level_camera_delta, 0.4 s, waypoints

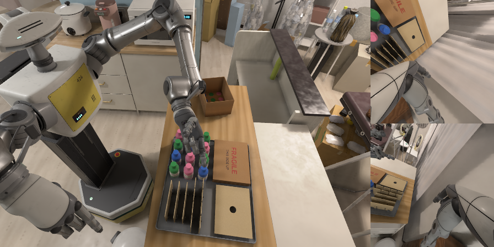R -238 469 116, 0 100 0, 88 0 -48, 71, tips 9 -10 133, 17 108 136, 6 47 81, -11 43 72. L 30 479 291, 4 -30 -95, -37 -89 27, 74, tips 9 10 133, 17 -112 134, 6 -47 81, -11 -43 72. Base. Camera 900, 0 78 62, 100 0 0

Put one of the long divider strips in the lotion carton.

R500501499500500500501t500500500i500505499m500500501r500500500 L465628488581549427501t500500500i500500501m500500501r500500500 B500500500
